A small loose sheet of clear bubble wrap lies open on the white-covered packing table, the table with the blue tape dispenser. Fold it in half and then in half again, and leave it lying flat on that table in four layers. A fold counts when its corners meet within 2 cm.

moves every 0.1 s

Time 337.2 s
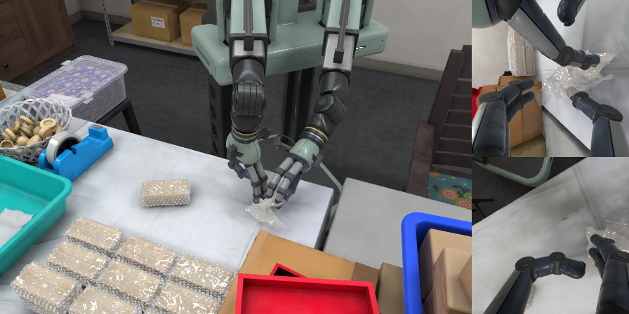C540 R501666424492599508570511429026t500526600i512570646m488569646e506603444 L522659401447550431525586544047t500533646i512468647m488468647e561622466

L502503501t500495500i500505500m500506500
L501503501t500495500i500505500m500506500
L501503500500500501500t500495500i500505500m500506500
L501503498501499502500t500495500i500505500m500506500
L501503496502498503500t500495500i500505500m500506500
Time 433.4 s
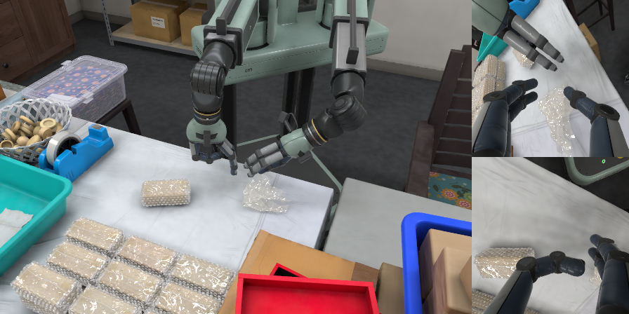C540 R480661430493600499599507508025t500527603i512569647m488569647e490598455 L511656422424565503553560560040t500529646i512473647m488472647e563612447

Rt500499497
L497500499504504499500
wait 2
Rt500500501
hold
Rt500501502
R501499501 L500500500
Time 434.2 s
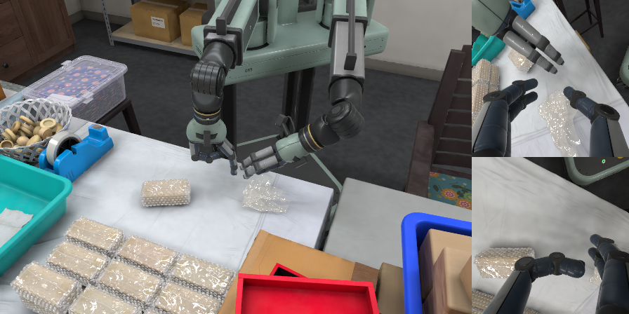C540 R480661430493600499599507508025t500527602i512569647m488569647e490598455 L510656422425566510557556560040t500529646i512473647m488472647e560612440

L499500500
R501498501
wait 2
Rt500499498
hold
L501500500
L500504500
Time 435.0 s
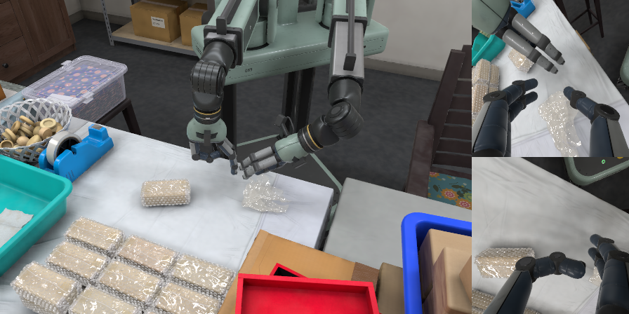C540 R480661430493600499599507508026t500526600i512569647m488569647e490598455 L509656422425566510557556560040t500529646i512473647m488472647e560612440

L500508500
Rt500500501 L499511500
Rt500501502 L498512499500499500500
L498512499
R500500500 L498511499
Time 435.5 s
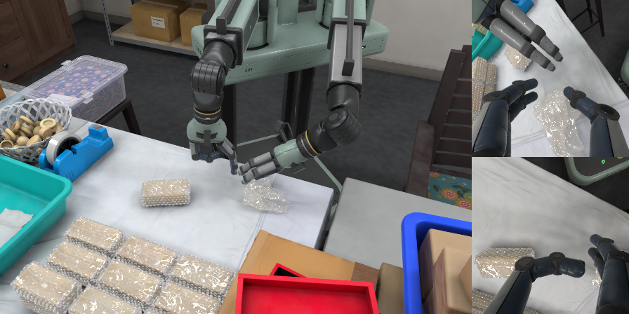C540 R480661430493600499599507508025t500527602i512569647m488569647e490598455 L509661421425566510557556560040t500529646i512473647m488472647e560616439

R502504499500499500500 L498510499
R503508498 L498510499
R505511498500498500500t500500501 L499509500
R505512497500498500500t500500501 L499508500
R505513497500498500500t500499498 L500507500
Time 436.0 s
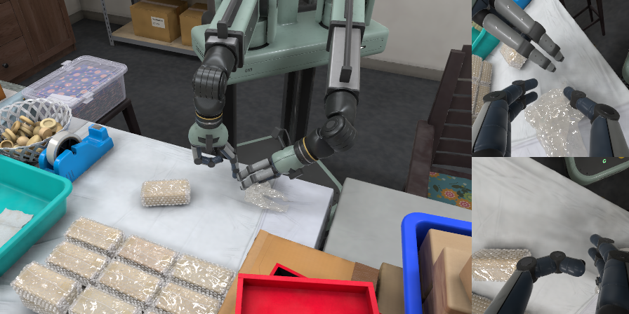C540 R482664429493600499599507510025t500527603i512569647m488569647e491600454 L508665421425566510557556560040t500529646i512473647m488472647e559620439

R505512497500498499500t500499497 L500506500
R503509498t500499497
R502504499 L500503500
hold
Rt500500501
Lt500503501
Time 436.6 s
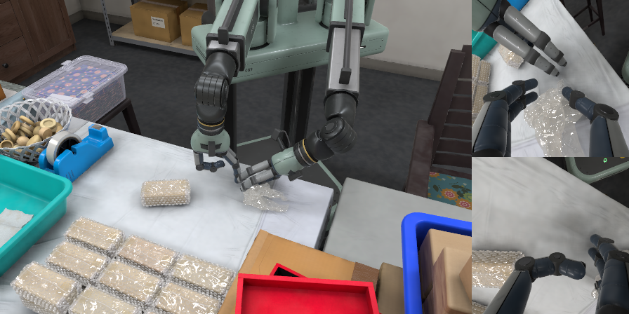C540 R483667428494600499599506511026t500526600i512569647m488569647e491603453 L508666421425566510557556560037t500527645i512473647m488472647e559620439

Rt500501502
R502500498500499500500 Lt500504501
R504501495501497499500
R505502493501496498500 Lt500505501
R506502491501495497500
R507502492501495497500t500500501 Lt500505501
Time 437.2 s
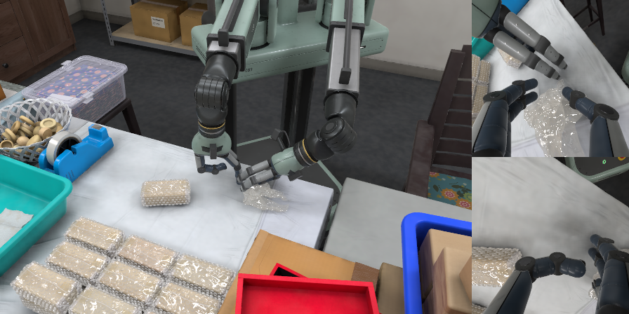C540 R484668427495600500599505515025t500527601i512569647m488569647e491604451 L508666421425566510557556560038t500527645i512473647m488472647e559620439

R507501493500496497500t500500501 Lt500505501
R507500496t500499498 Lt500506501
R507500499500499499500
R507499501 Lt500506502
R506499503
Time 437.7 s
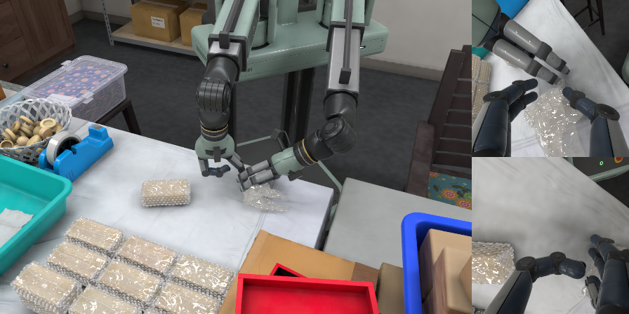C540 R487669425498600500598502519026t500526600i512569647m488569647e492604450 L508666421425566510557556560038t500528645i512473647m488472647e559620439

R505499504 Lt500506502
R504499504t500500501
R504500504t500501501 Lt500507501
R504500504
R504499504
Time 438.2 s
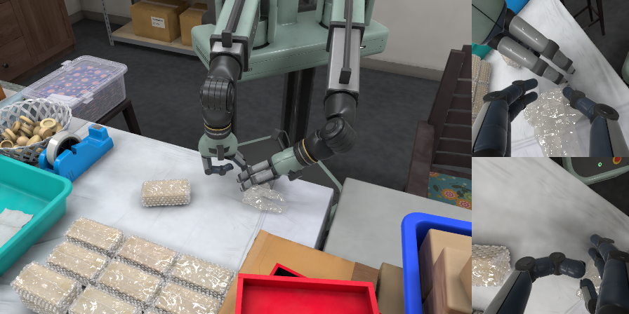C540 R488669427498600500598502518025t500527601i512569647m488569647e494604451 L508666421425566510557556560039t500528645i512473647m488472647e559620439

R504499504
R504499504t500500501 Lt500507501
R504499504
R504500503
Rt500499498
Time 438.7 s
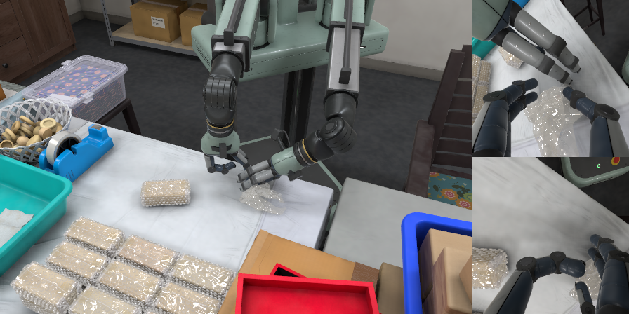C540 R490668428498600500598502518025t500527602i512569647m488568647e495604453 L508666421425566510557556560039t500528645i512473647m488472647e559620439

Lt500508502
R501499500
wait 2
R502499501t500500501
R503499501t500501502
R504498502t500501503 Lt500508501
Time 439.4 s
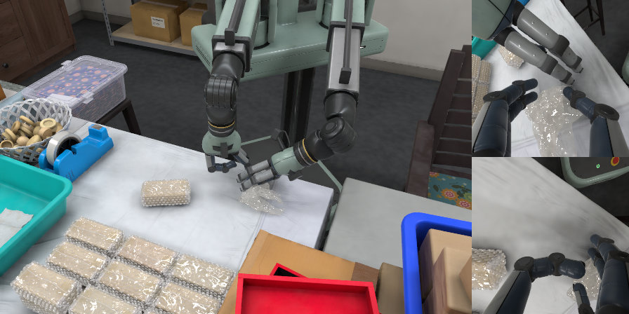C540 R490668429498600500598502519025t500526600i512569647m488568647e495604453 L508666421425566510557556560039t500529646i512473647m488472647e559620439

R504498502
R504498502
R505499501t500501501
R505499501
R505500501t500499497
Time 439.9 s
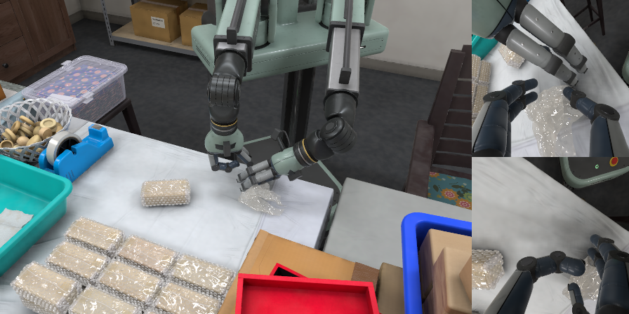C540 R492668430498600500598502519024t500528603i512569647m488568647e497604454 L508666421425566510557556560039t500529645i512473647m488472647e559620439

R505500501t500499497
R505500501
R504499500t500499498
Rt500499499
hold
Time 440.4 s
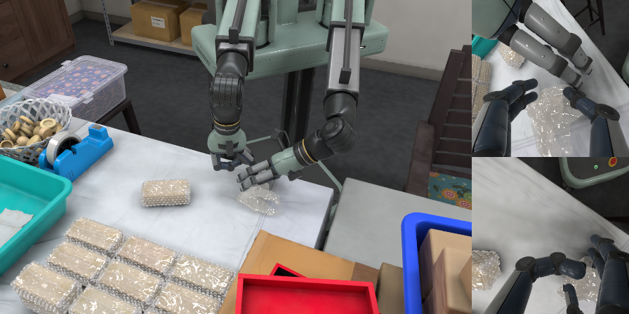C540 R493668430498600500598502519025t500526599i512569647m488567647e498604455 L508666421425566510557556560039t500529645i512473647m488472647e559620439

Rt500500501
Lt500509502
Rt500501502
R500499500t500501502
R498499502t500501502
R496499504t500500499
R495499505
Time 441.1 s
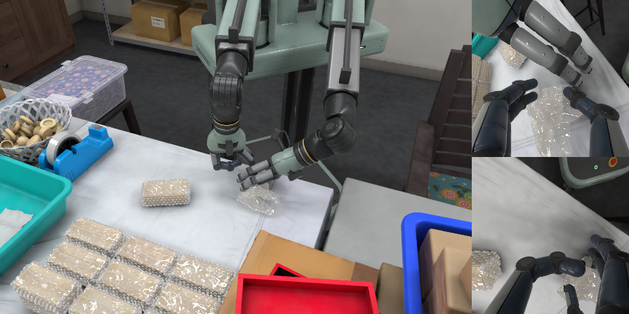C540 R493668430498600500598502519024t500527602i512569647m488568647e497604455 L508666421425566510557556560039t500529646i512473647m488472647e559620439

R495499504t500500499
R496500503 Lt500509501
R497500502t500500501
Rt500500502 Lt500508501
hold
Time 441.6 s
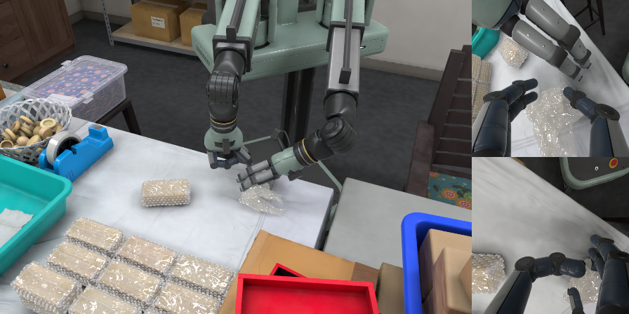C540 R491668432498600500598502519025t500527601i512569647m488569647e496604456 L508666421425566510557556560039t500529645i512473647m488472647e559620439

Rt500500501
R500499500t500499497
hold
R500499500500500499500
R497498502501502494500
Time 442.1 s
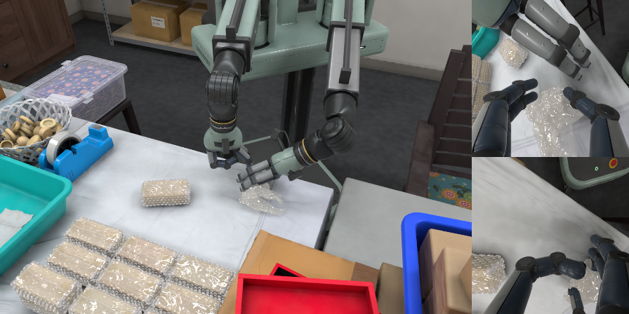C540 R491668432499600500598501518026t500526599i512569647m488569647e496604456 L508666421425566510557556560039t500529645i512473647m488472647e559620439

R494496504502504489500
R492492504502507488500t500500501
R490487502501510490500
R490483501501511493500
R490482499500512495500t500501501 Lt500507501
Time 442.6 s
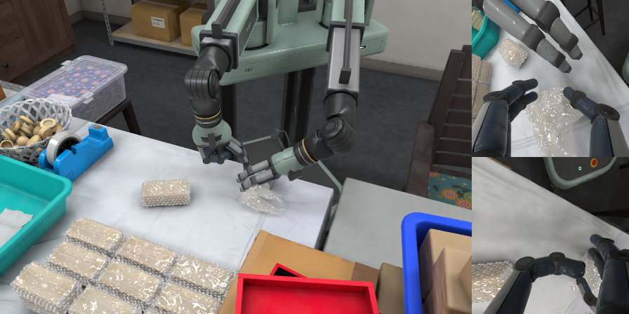C540 R488664433512599501599488507026t500526600i512569647m488569647e488601456 L508666421425566510557556560039t500529645i512473647m488472647e559620439

R493486499
R496492499
hold
R500498500
Rt500500501
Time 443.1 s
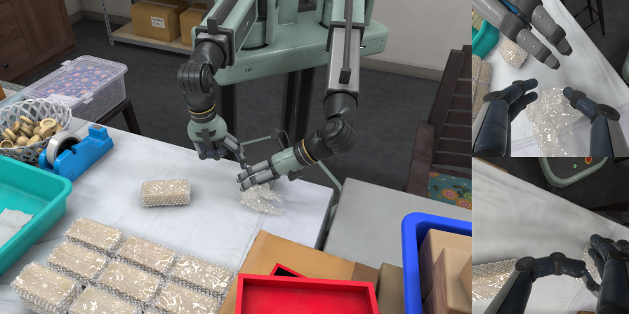C540 R486661433514599500599486502025t500527601i512569647m488569647e485599457 L508666421425566510557556560039t500529645i512473647m488472647e559620439

hold
Rt500499499
Rt500499498 L500501500
L500500500
L500498500
L501497501
Rt500500501 L501496501
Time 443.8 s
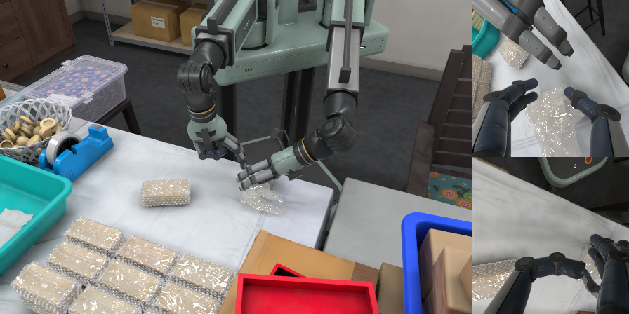C540 R486661433514599500599486502026t500526600i512569647m488569647e485599457 L507665421425566510557556560042t500531646i512473647m488472647e559620439

Rt500501502 L501496501
L501496500t500503501
L501495500t500497499i500502499m500502499
L501495500t500491498i500505499m500505499
L501494500t500487497i500508498m500508498
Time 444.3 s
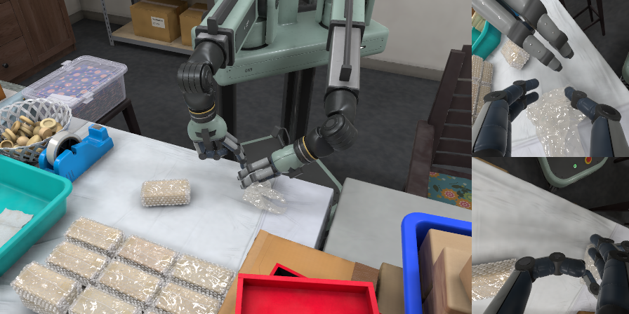C540 R486661433514599500599486502024t500527602i512569647m488569647e485599457 L508664421425566510557556560036t500528645i512475646m488475646e559619439

Rt500500501 L500493500t500489498i500508499m500507499
L500492500t500503501i500495501m500496501
Rt500499498 L500490500
Rt500499497 L501489500i500493501
L501488500
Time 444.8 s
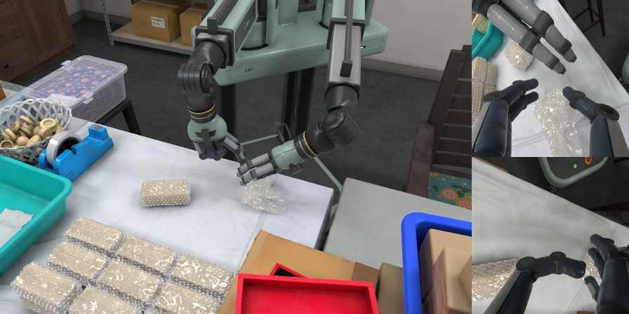C540 R486661433514599500599486502025t500526600i512569647m488569647e485599457 L508660421425566510557556560038t500528645i512473646m488473646e559616439

L501488500
L501487501m500499500
L501487501
Rt500500501 L500487501
Rt500501502 L500490500
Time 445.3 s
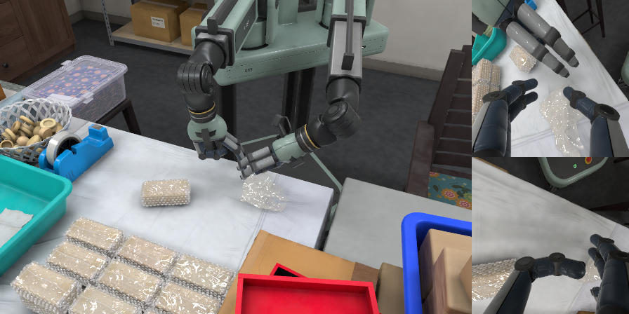C540 R486661433514599500599486502025t500526600i512569647m488569647e485599457 L508655421425566510557556560039t500529645i512472646m488472646e559612439

Rt500501502 L500493500
Rt500501502
hold
hold
hold
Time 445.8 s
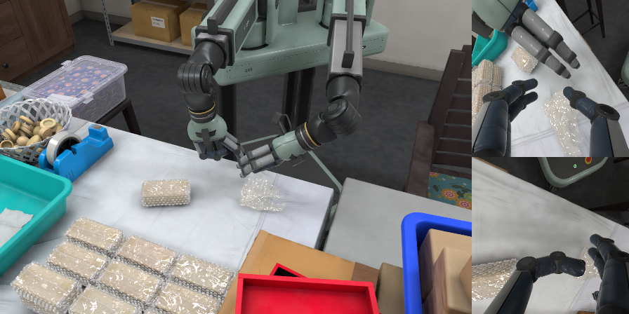C540 R486661433514599500599486502024t500527602i512569647m488569647e485599457 L508654421425566510557556560039t500529645i512472646m488472646e559611439

Rt500499498 L506499503496494502500
Rt500499497 L512499506491488503500
L517499509487483504500
R500498499500501501500 L518498511486481505500
R499493494501503505500 L518498511486481505500
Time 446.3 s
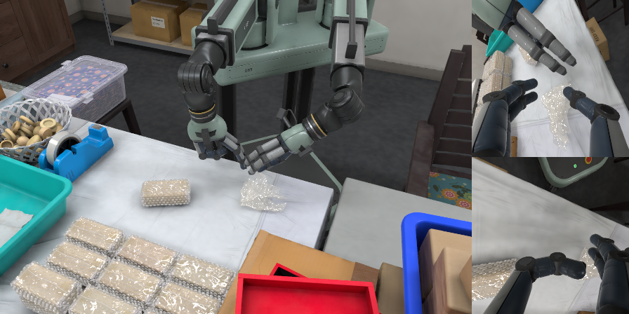C540 R486661433513599500599487501025t500526600i512569647m488569647e485599457 L512654423423562487543566561039t500529645i512472646m488472646e564612453

R499488487501506510500t500500501 L519498510486481505500
R499486482501508513500t500500502 L519499509485481504500
R500486479501508514500t500501503 L518500509485481504500
R502489478501508514500t500501503 L517502508484481501500
R503491479501508513500t500501503 L516505507484482499500
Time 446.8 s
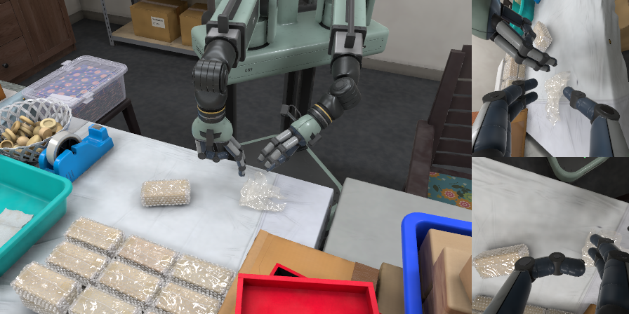C540 R486657425496600501600504491024t500527603i512569647m488569647e491595450 L519654426427552456525580554039t500529645i512472646m488472646e569616475

R503495485500506509500 L515507506483482497500
Rt500500498 L514508505483483496500
R501498497t500499497 L514508505483483495500
R500499499500500501500 L514508505484483495500
L511507504489487496500
